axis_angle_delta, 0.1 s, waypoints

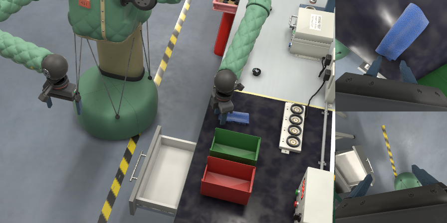R 810 157 928, 0 0 -100, 0 -100 0, 110. L 555 712 774, 0 0 -100, 83 56 0, 50. Camera 1787 811 2172, -64 -17 -75, -27 96 1

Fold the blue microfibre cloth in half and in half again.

right position: 0.0 -0.1 0.1; rotation: 0.71 -0.70 -0.01 0.1
left position: 0.1 0.2 1.1; rotation: 0.21 0.65 0.73 0.3; gripper: 5.0
